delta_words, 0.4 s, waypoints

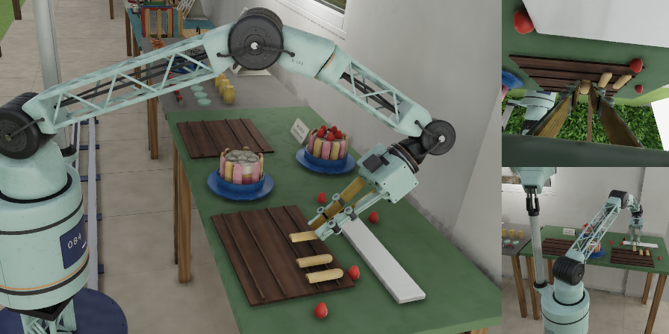R 221 672 967, -72 65 -24, 29 -4 -96, 25. Base. Camera 743, 3 47 88, 100 -7 0

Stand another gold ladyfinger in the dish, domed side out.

R left 1 up 27 away 65 tipnear 19 cw 14 tipright 9 close 4 B500500500
